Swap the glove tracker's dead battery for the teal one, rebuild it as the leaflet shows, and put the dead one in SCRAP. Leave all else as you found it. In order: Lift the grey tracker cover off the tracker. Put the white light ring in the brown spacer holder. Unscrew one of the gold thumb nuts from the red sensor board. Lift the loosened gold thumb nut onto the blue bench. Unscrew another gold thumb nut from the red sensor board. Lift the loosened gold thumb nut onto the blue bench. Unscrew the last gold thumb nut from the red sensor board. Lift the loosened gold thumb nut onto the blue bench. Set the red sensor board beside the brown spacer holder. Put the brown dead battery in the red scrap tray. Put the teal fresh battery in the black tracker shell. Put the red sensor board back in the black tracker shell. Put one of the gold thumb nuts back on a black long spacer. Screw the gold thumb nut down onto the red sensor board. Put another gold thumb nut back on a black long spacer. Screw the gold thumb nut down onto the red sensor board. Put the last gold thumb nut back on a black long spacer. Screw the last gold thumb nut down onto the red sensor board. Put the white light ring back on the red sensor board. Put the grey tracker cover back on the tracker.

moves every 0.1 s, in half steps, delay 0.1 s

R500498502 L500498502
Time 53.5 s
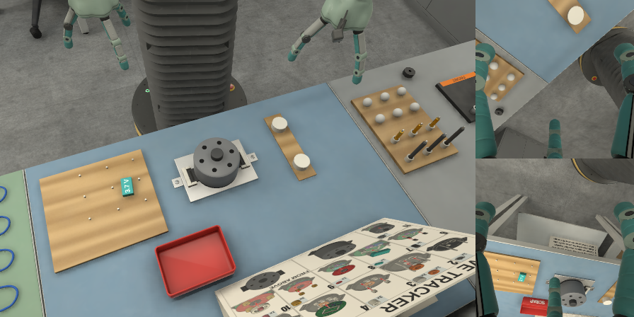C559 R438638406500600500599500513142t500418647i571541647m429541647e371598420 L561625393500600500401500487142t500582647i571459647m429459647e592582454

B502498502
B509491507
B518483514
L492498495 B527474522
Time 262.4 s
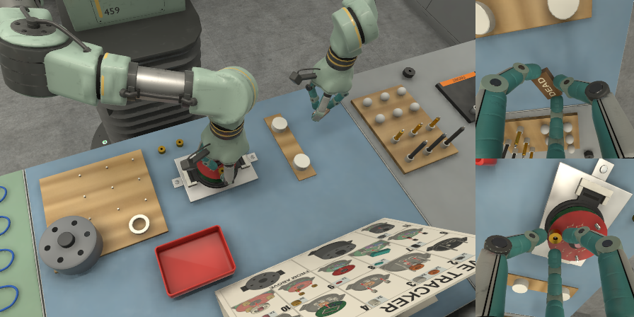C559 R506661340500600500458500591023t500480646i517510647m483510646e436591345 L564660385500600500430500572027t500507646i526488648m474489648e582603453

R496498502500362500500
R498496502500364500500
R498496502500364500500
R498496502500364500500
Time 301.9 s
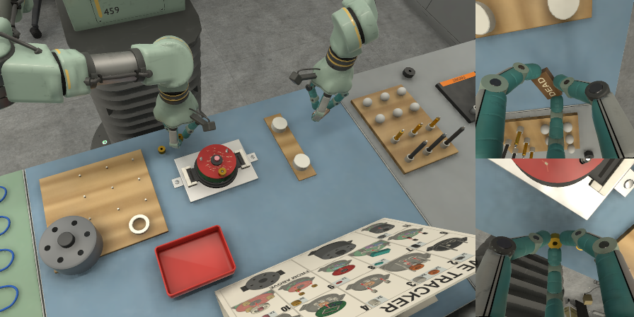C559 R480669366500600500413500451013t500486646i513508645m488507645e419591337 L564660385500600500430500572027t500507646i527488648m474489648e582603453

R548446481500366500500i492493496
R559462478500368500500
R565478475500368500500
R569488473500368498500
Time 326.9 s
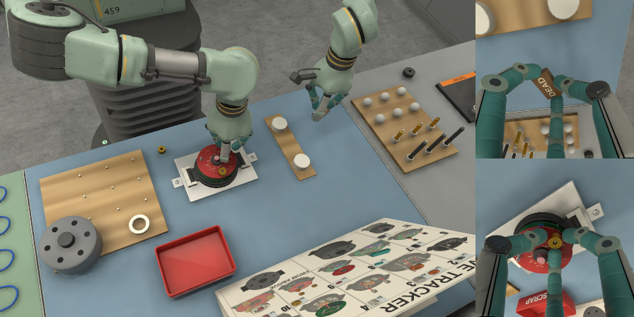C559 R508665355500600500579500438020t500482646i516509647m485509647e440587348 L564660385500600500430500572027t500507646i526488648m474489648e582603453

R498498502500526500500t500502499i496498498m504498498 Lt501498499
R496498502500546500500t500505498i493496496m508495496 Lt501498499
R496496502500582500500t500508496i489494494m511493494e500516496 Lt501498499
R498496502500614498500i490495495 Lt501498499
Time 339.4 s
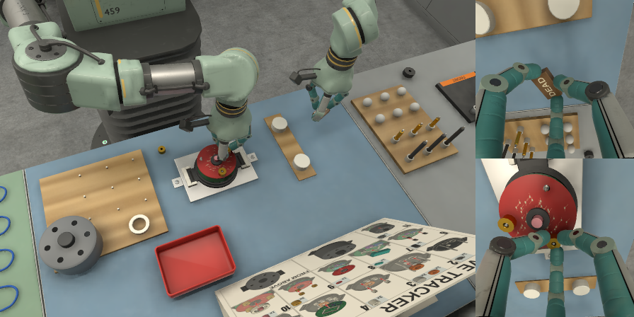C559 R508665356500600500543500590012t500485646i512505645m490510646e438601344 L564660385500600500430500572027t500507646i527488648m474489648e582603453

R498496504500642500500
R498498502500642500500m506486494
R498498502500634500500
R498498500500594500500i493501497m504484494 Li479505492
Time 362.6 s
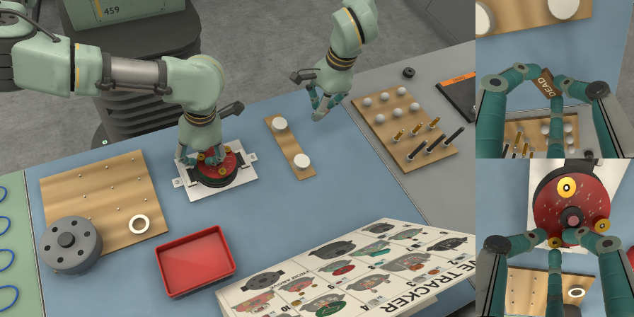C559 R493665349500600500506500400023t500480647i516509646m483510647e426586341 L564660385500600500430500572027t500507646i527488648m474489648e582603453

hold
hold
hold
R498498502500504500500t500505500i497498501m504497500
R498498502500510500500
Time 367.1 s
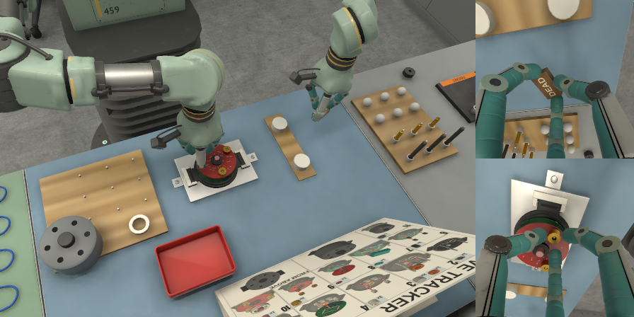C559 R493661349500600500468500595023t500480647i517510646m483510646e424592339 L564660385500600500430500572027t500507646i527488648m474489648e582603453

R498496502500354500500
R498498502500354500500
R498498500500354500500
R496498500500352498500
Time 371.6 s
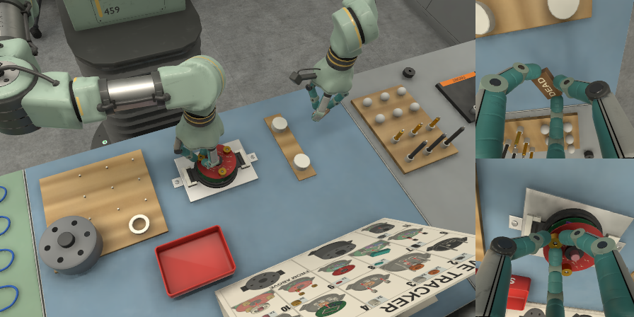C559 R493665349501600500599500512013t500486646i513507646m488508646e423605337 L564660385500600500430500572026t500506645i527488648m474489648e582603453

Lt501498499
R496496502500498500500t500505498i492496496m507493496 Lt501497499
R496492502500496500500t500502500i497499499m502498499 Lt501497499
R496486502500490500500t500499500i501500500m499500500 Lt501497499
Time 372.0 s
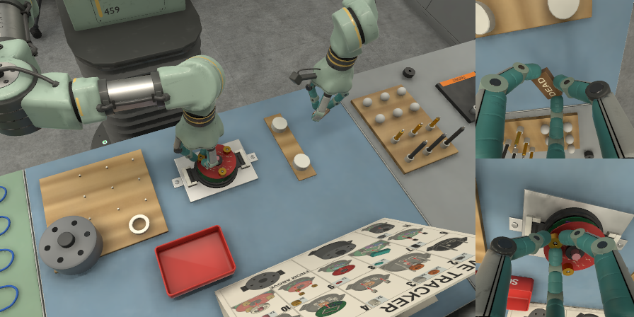C559 R493665349501600500599499510013t500486646i513507646m488508646e423605337 L564660385500600500430500572027t500507646i527488648m474489648e582603453

R496480502500472500500t500498500i502501500m498501500
R498478502500448500500t500496499i503501499m498501499 Lt501497498
R498482502500412500500 Lt501497498
R500488502500380500500t500497500i503502500m498501500
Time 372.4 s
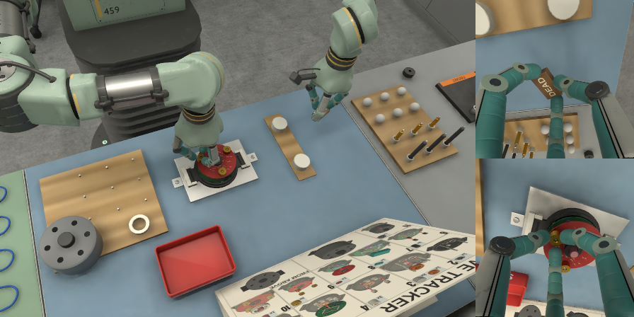C559 R493662349501600500595500530018t500483646i515508646m485509646e423601337 L564660385500600500430500572026t500506646i527488648m474489648e582603453

R498494502500362500500t500498501m498501501 Lt501498499
R498496502498356500500 Lt501498499
R496496502498354500500 Lt501498499
R498496502498352500500m499500500 Lt501497499
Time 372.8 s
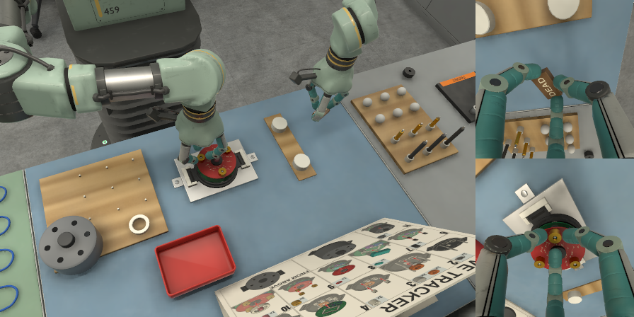C559 R493661349500600500544500590023t500480647i517510646m484510647e423596338 L564660385500600500430500572027t500507646i527488648m474489648e582603453

R498496500500352500500 Lt501497499
R498498500500352500500 Lt501497499
R498498502500354500500 Lt501497499
R498498502500354500500
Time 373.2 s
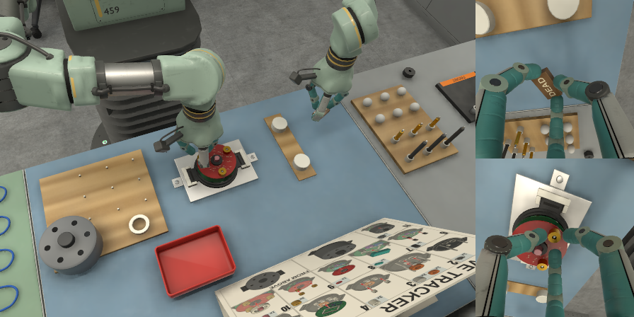C559 R493661349500600500457500590024t500480647i517510646m483510647e424592339 L564660385500600500430500572027t500507646i527488648m474489648e582603453

R498496502500354500500 Lt501497498
R496496502500352500500 Lt501497498
R496496502500352500500 Lt501497498
R496498502500352500500 Lt501498499
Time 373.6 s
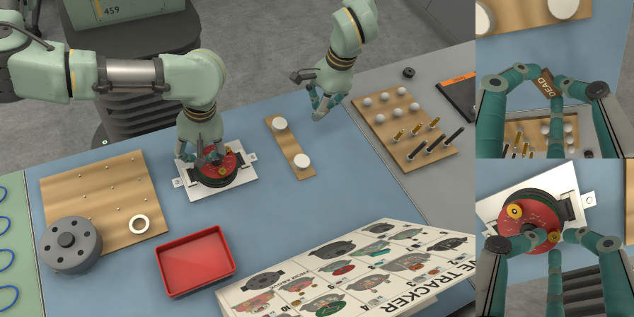C559 R493661349500600500403500524024t500480647i517510646m483510647e424588340 L564660385500600500430500572026t500506646i527488648m474489648e582603453

R498498502500354498500 Lt501498499
R498498500500354498500 Lt501498499
R498498500500354498500 Lt501497499
R498500500498354500500 Lt501497499
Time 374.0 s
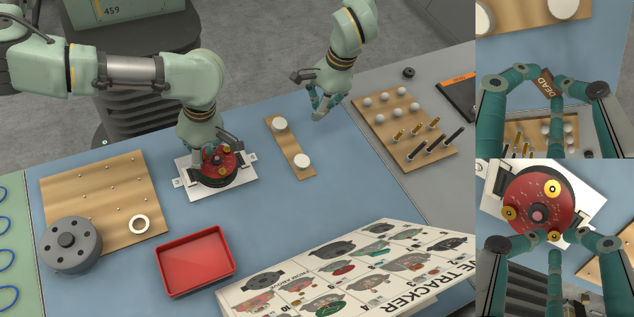C559 R493661349500600500420500440024t500480647i517510646m483510647e425586341 L564660385500600500430500572027t500507646i527488648m474489648e582603453

R498506502498354500500 Lt501497499
R498512502500360500500
R496514502500402500500 Lt501497498
R496514502500448500500 Lt501497498
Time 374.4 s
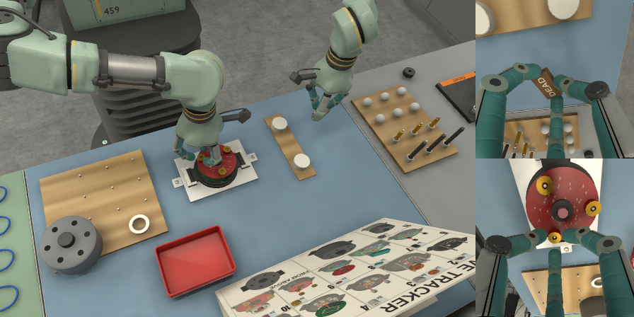C559 R493663349500600500492500400024t500480647i517510646m483510647e425585341 L564660385500600500430500572027t500507646i527488648m474489648e582603453

R498508502
R498504502 Lt501498499
Lt501498499
Lt501498499
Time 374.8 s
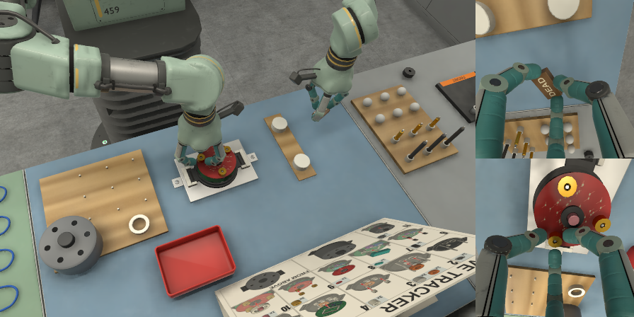C559 R493665349500600500506500400024t500480647i517510646m483510647e426586341 L564660385500600500430500572027t500507645i527488648m474489648e582603453

Lt501497499
Rt500504500i497498500m503498500 Lt501497499
R496498502500504500500t500505500m504497500 Lt501497499
R496498502500512500500i496498500 Lt501497499
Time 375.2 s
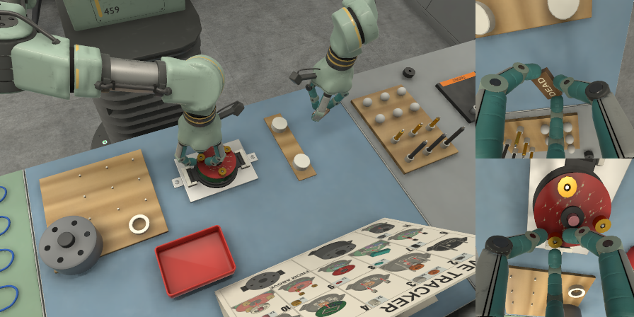C559 R493665349500600500506500400019t500483647i515509646m485509647e426586341 L564660385500600500430500572027t500507646i527488648m474489648e582603453

R498498502500526500500t500502499i498499499m502499499
R498496500500546500500t500505498i494497497m506497497
R498496500500582500500 Lt501497498
R498496500500616498500t500504498i496498498m503498498e498516496 Lt501497498
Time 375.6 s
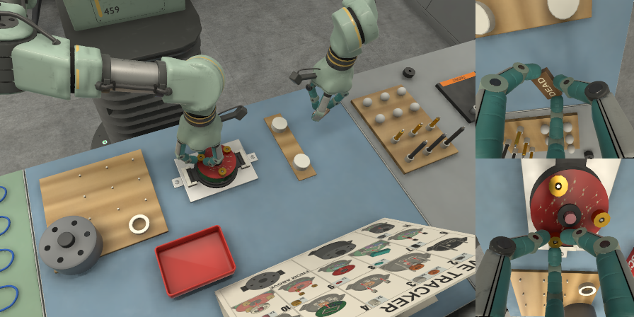C559 R493665349500600500487500401014t500485646i514508646m488507646e426587341 L564660385500600500430500572027t500507646i527488648m474489648e582603453

R498496502500638498500t500504498i495497498m503497498 Lt501498498
R496498500500646500500t500505498i494497498m504497498 Lt501498499i479504493
R496496500500648500500t500506497i493496496m506496497 Lt501498499
R496496500500648500500t500507497i492496496m507496497 Lt501497499
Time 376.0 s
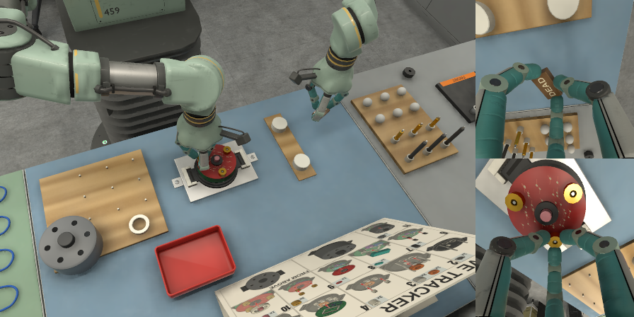C559 R493665349500600500413500450014t500485646i514507646m488507645e425589340 L564660385500600500430500572027t500507646i527488648m474489648e582603453

R496496500500648500500t500508496i491496495m508496496 Lt501497499
R496496500500648500500t500509496i491495496e501524494 Lt501497499
R496498500500648500500m508496496 Lt501497499
R496498502500648500500
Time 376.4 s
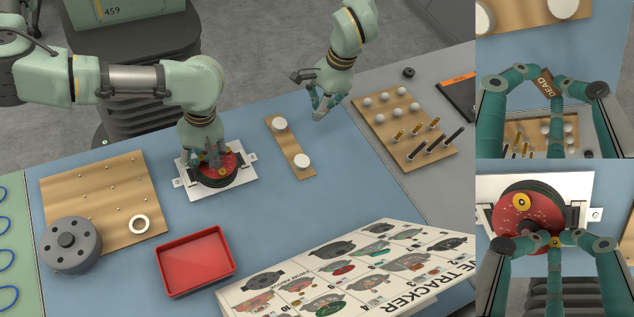C559 R494665349500600500407500536013t500485646i513507646m488506645e424592339 L564660385500600500430500572027t500507646i527488648m474489648e582603453

R496498502500648500500
R496498502500648500500 Lt501498498
R494498501500648500500 Lt501498498
R494498501500648500500
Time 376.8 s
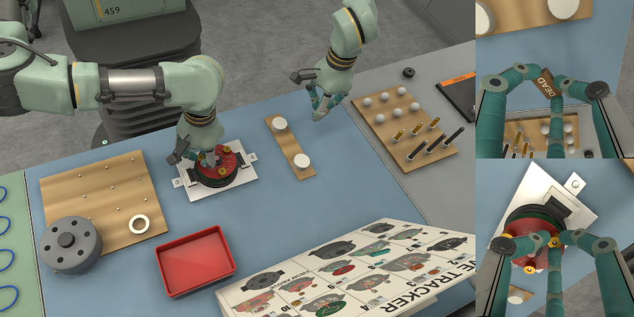C559 R494665349501600500470500595013t500485646i513508646m488507646e424596338 L564660385500600500430500572027t500507645i527488648m474489648e582603453

R494496501502648500500 Lt501497499
R496498502502648500500t500508496m508494495 Lt501497499
R496498502500648500500 Lt501497499
R496498502500648500500 Lt501498499
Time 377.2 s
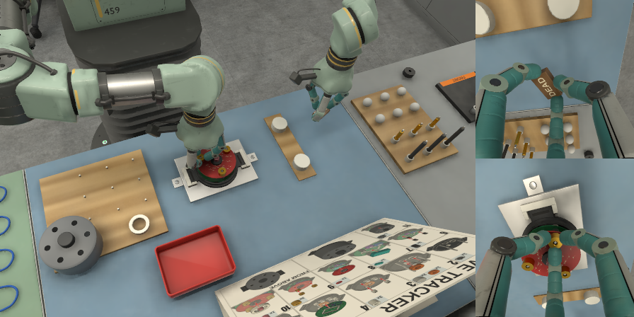C559 R494665349501600500555500583013t500486646i513508646m488507646e424600337 L564660385500600500430500572027t500507645i527488648m474489648e582603453

R496496502500648500500 Lt501498499
R496496502502638500500 Lt501498499
R496496502502598500500 Lt501497499
R496496502500550500500t500507497i492493495m509494495 Lt501497499
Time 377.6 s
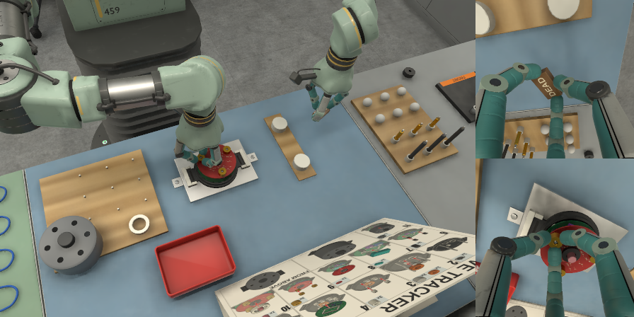C559 R494665349500600500597500524013t500486646i513508646m488507646e424604337 L564660385500600500430500572027t500507645i527488648m474489648e582603453

Lt501497499
Lt501498499
R496496502500500500500 Lt501498499
Rt500505498i493494496m506495497 Lt501498499
R496492502500498500500t500502499i498498499m502498499
R496486502500492500500t500499500i501500500m499500500
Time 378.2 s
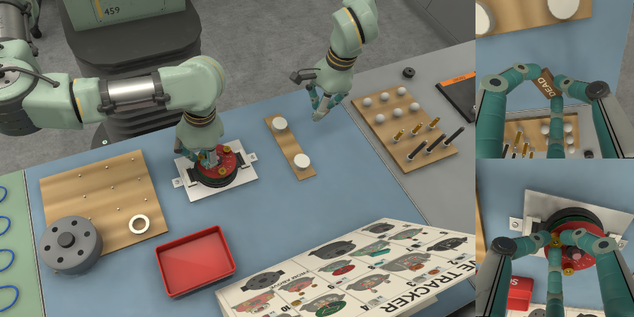C559 R493665349500600500599500510013t500486646i513508646m488507646e424605337 L564660385500600500430500572027t500507646i527488648m474489648e582603453

R496480502500472500500t500498500i502501500m498501500
R498478502500446500500t500496500i503501500m497502500
R498484502500412500500i502501500
R500488502500382500500t500497500
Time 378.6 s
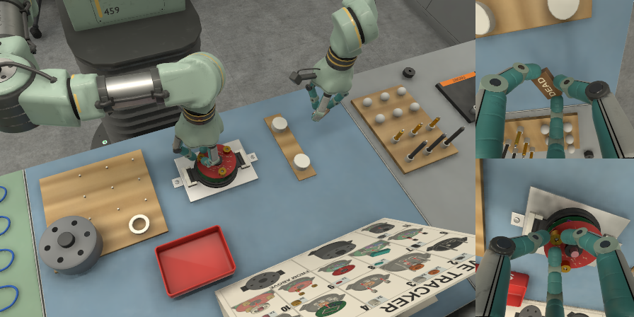C559 R493663349500600500597500524017t500484646i515509646m486508646e423603337 L564660385500600500430500572027t500507646i527488648m474489648e582603453

R498494502500364500500t500498500m498501500
R498494502500358500500i501500500
R496498502500356500500
R498496502500354500500 Li479505492
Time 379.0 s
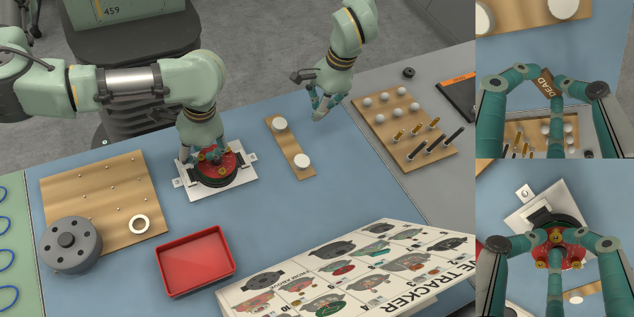C559 R493661349500600500554500584022t500481646i517510647m484510646e424597338 L564660385500600500430500572027t500507646i527488648m474489648e582603453

R498498502500354500500
R498498502500356500500
R498498502500356498500
R496498502500356498500
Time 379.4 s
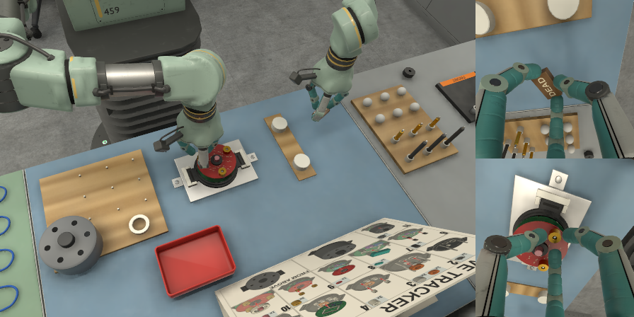C559 R493661349500600500470500595023t500481646i517510647m483510646e424593339 L564660385500600500430500572027t500507646i527488648m474489648e582603453

R496498502500356498500
R496498502500356500500e504490504
R498498502498354500500
R498498502498354500500
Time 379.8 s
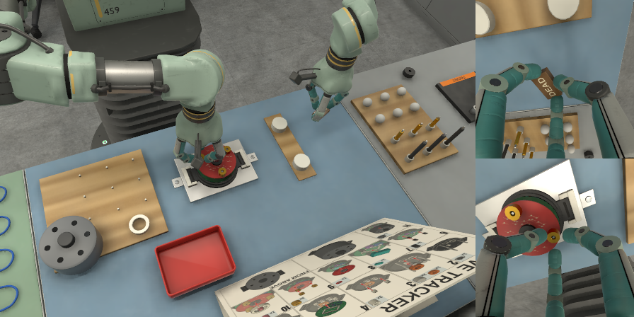C559 R493662349500600500404500529023t500481646i517510647m483510646e424590340 L564660385500600500430500572027t500507646i527488648m474489648e582603453

R498498500500356500500
R498498500500356500500
R498498500500356500500
R498500502500356500500
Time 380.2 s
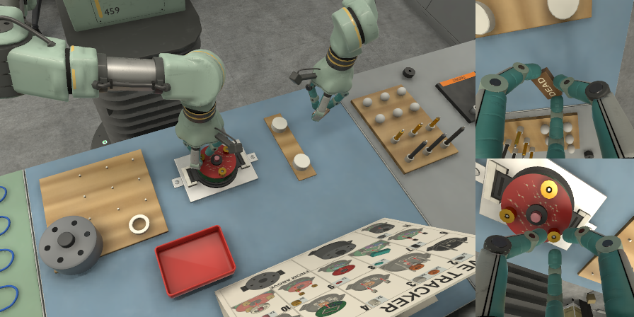C559 R493662349500600500411500454023t500481646i517510647m483510646e425588340 L564660385500600500430500572027t500507646i527488648m474489648e582603453

R496506502500356500500
R496512502500364500500
R498514502500402498500
R498514502
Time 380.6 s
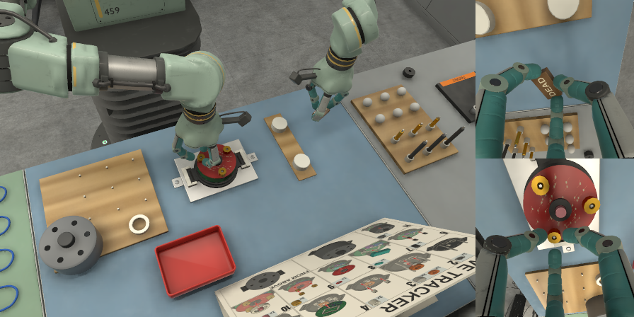C559 R493663349500600500477500403023t500481646i517510647m483510646e425586341 L564660385500600500430500572027t500507646i527488648m474489648e582603453

R498510502500484500500
hold
hold
hold
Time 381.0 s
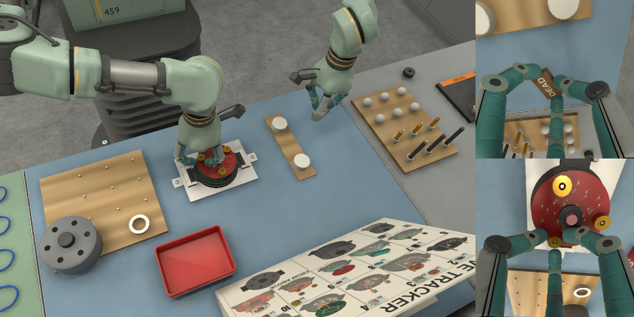C559 R493665349500600500499500400023t500481646i517510646m483510646e426587341 L564660385500600500430500572027t500507646i527488648m474489648e582603453

R496498502500502500500t500504500i496498500m503498500
R496498502500504500500
R496498500500510500500t500504500i496498500
R498498500500516500500t500501500i498499499
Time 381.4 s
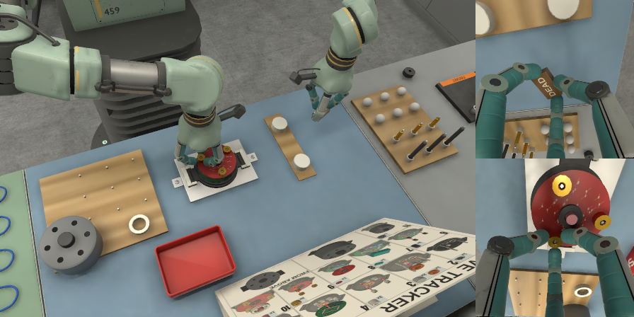C559 R493665349500600500497500400017t500484646i515508647m486508646e425587341 L564660385500600500430500572027t500507646i527488648m474489648e582603453

R498498500500530500500t500504498i494497497m504497498
R498498502500548500500t500507497i490495495m508495496
R496498502500582498500t500508496i490495495m509495495
R496498502500612498500t500508496i490495495
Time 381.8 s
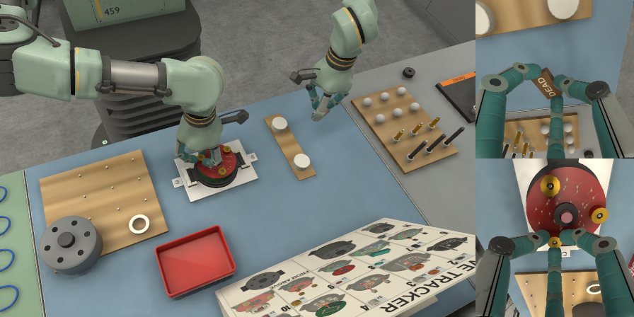C559 R493665349500600500477500403013t500485646i513507646m488507645e426588341 L564660385500600500430500572027t500507646i527488648m474489648e582603453

R496498502500632500500t500505498i493496497m504498498
R496498500500640500500t500506497i492496496m504497498e501522494
R496498500500642500500t500507497i491495496m505496498
R496498500500644500500t500508497i490495495m506496497
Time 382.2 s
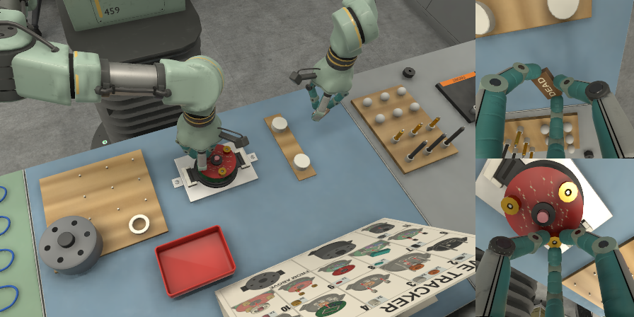C559 R493665349500600500410500457013t500485646i513507646m488506645e425591340 L564660385500600500430500572027t500507646i527488648m474489648e582603453

R496498500500642500500m507496496
R496498500500642500500
R496498500500642500500t500508496
R496498500500644500500
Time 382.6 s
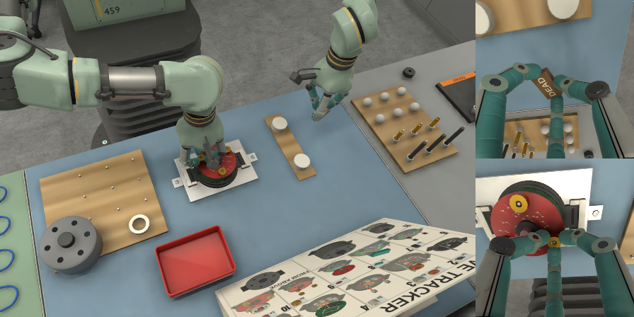C559 R493665349501600500408500540013t500485646i513507646m488506645e424593339 L564660385500600500430500572027t500507646i527488648m474489648e582603453

R496498500500644500500
R496498502500644500500
R496498502500642500500 Lt501497498
R496496502500634500500i492496496m507493495 Lt501497498
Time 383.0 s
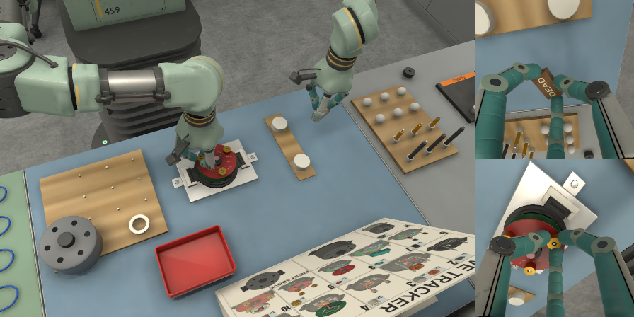C559 R493665349501600500470500596013t500485646i513505645m489509645e424597338 L564660385500600500430500572027t500507646i527488648m474489648e582603453

R496498502500594500500t500505498i495500498m503493497 Lt501497499
R496496502500550500500m504491497 Lt501498499
Rt500506497i493500497m505490496 Lt501498499
Rt500507497i492500497m506489495 Lt501497499
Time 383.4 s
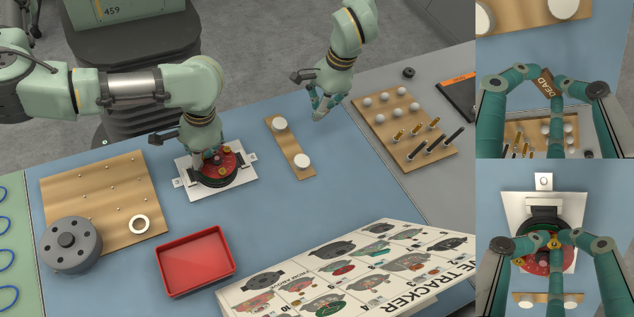C559 R493665349501600500512500599013t500485646i513505645m488509645e424599338 L564660385500600500430500572027t500507646i527488648m474489648e582603453

Ri491500497m507489495 Lt501497499
Rt500506497i494500497m506493496 Lt501497499
R498492500500498500500t500502499i498500499m502497499 Lt501497498
R498488500500494500500t500499500i501500500m499501500 Lt501497498
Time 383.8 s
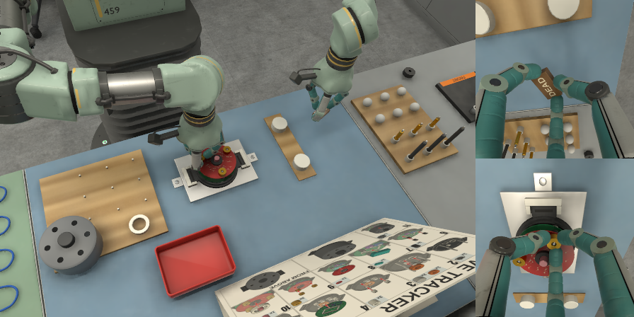C559 R493665349500600500512500599013t500485646i512506645m488510646e424598338 L564660385500600500430500572026t500507646i527488648m474489648e582603453

R496482500500474500500t500498500i502501500m498501500
R496478502500448500500t500497500i502501500m498501500 Lt501498499
R496482502500412500500t500498500i502501500 Lt501498499
R498488502500384500500t500498500i503502500m498500500 Lt501498499
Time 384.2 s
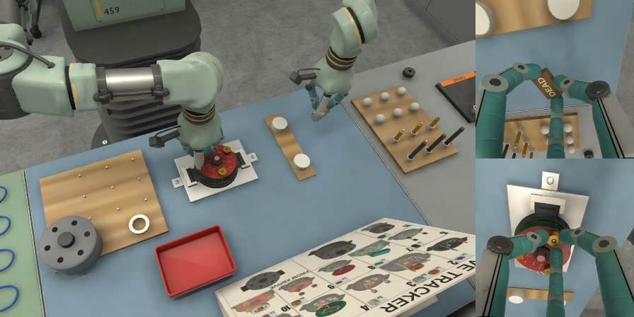C559 R493663349500600500492500600018t500483646i514506645m486511646e423596338 L564660385500600500430500572027t500507645i527488648m474489648e582603453

R500492500500366500500i503503501m498499501 Lt501497499
R498496502500360500500t500498501 Lt501497499
R498496502500358500500m498500501 Lt501497499
R496496502500356500500m499500500 Lt501497499
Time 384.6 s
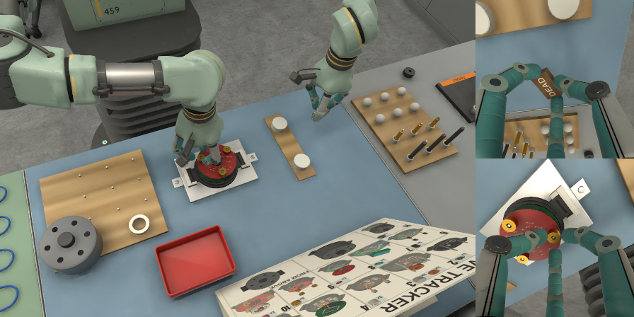C559 R493662349500600500417500556023t500480647i517509646m484510647e424591339 L564660385500600500430500572027t500507646i527488648m474489648e582603453

R498496502500356500500
R498498500500356500500e504492504 Lt501497498
R498498502500358498500 Lt501497498
R496498502500358498500 Lt501498498
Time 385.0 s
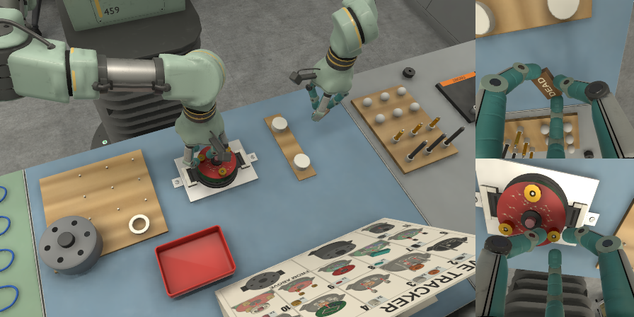C559 R493662349500600500404500473024t500480647i517509646m483510647e425589340 L564660385500600500430500572026t500506646i527488648m474489648e582603453

R496498502500358500500i500501500 Lt501498499
R496500500498356500500 Lt501498499
R498506502500356500500 Lt501497499
R498512502500364500500 Lt501497499
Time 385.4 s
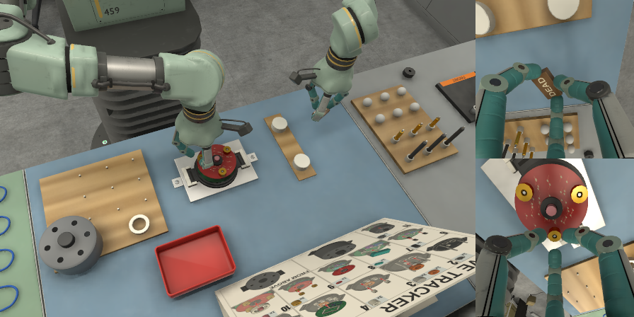C559 R493662349500600500458500409024t500480647i517510646m483510647e425587341 L564660385500600500430500572027t500507645i527488648m474489648e582603453

R498516502500406500500 Lt501497499
R498514500500452500500 Lt501497499
R498510502500484500500 Lt501497499
hold
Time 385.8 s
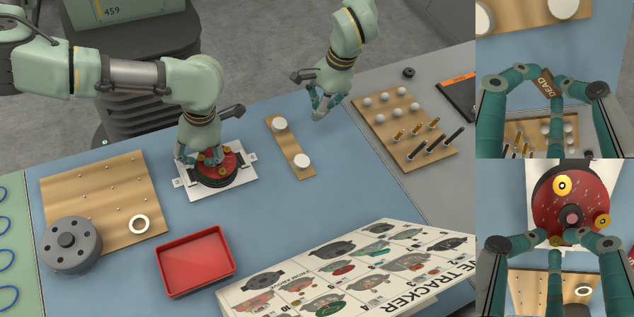C559 R493665349500600500499500400024t500480647i517510646m483510647e425587341 L564660385500600500430500572027t500507646i527488648m474489648e582603453

Lt501497498
Lt501497498
Lt501498498
Rt500504500i497498500m503498500 Lt501498499
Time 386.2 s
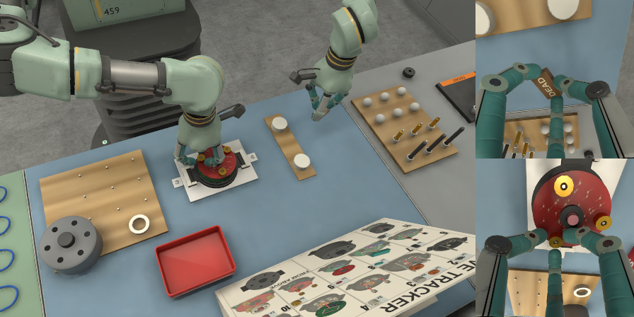C559 R493665349500600500499500400023t500480647i517510646m483510647e425588341 L564660385500600500430500572027t500507645i527488648m474489648e582603453

R496498502500502500500t500505500i496498500m504497500 Lt501498499
R496498500500506500500i496498500 Lt501497499
R496498500500510500500t500502499i497498499m503498499 Lt501497499
R496498500500516500500t500504498i494496497m506497497 Lt501497499
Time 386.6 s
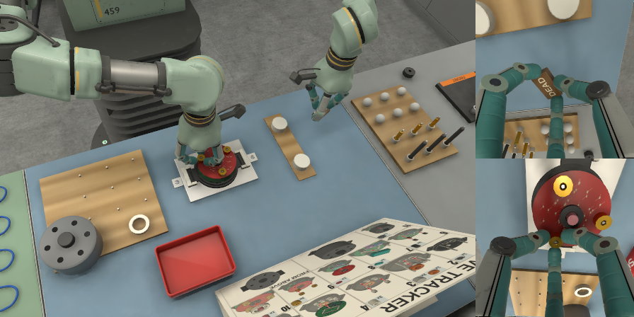C559 R493665349500600500496500400016t500484647i515508647m487508646e425588341 L564660385500600500430500572027t500507646i527488648m474489648e582603453

R496498502500530500500t500507496i490494495m509495495 Lt501497499
R496498502500546500500t500508496i489495494 Lt501497499
R498498502500572500500i488495495m508495496
R498498502500594500500t500505498i491498496m504497498 Lt501497498
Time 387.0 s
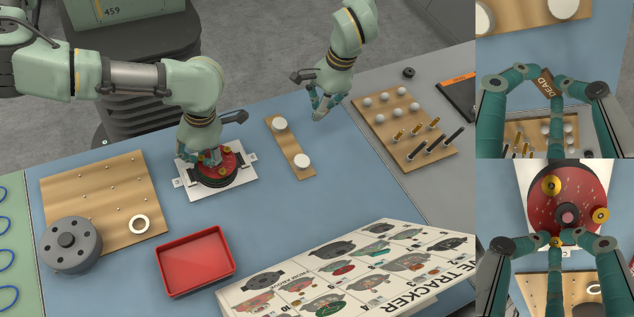C559 R493665349500600500471500404013t500486646i515506646m489507645e425588341 L564660385500600500430500572027t500507646i527488648m474489648e582603453

R498498502500608500500i491499497m503496498 Lt501497498
R498498502498612500500m502495498 Lt501498498i479504492
R498498500498614500500m502494498 Lt501498499
R498498502500608500500e500518496 Lt501498499
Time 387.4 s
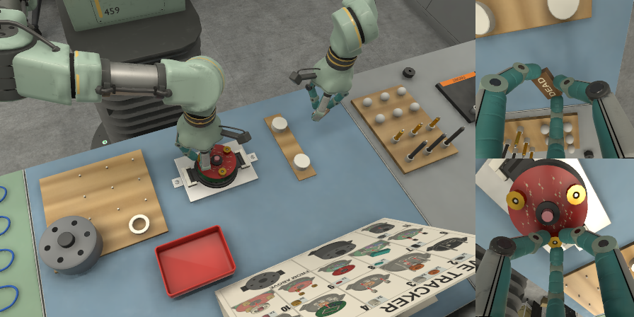C559 R493665349500600500419500442013t500485646i515505646m489508645e425590340 L564660385500600500430500572027t500507645i527488648m474489648e582603453

R498498502500576498500i491502497m503493497 Lt501497499
R496498500500540498500t500506497i489502496m504493496 Lt501497499
Rt500507497i488501496m505492496 Lt501497499
Rt500508496i489498495m506491495 Lt501498499
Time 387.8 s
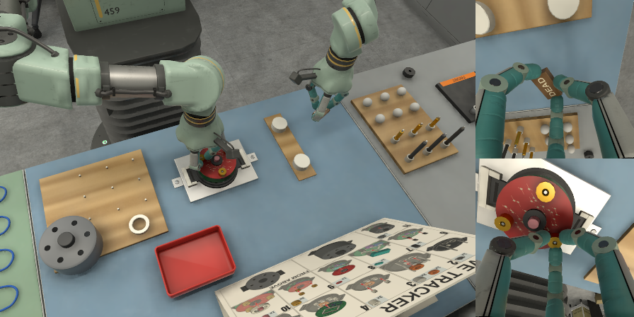C559 R493665349501600500404501472013t500485646i513507646m489508645e425591340 L564660385500600500430500572027t500507646i527488648m474489648e582603453

R498498502t500509496 Lt501498499
Rt500507497i493498497m505494497 Lt501498499
Rt500502499i498499499m502498499 Lt501497499
Rt500499500i501501500m499500500 Lt501497499
Rt500497500i502501500m498501500 Lt501497499
Rt500497500i502502500m497501500 Lt501497498
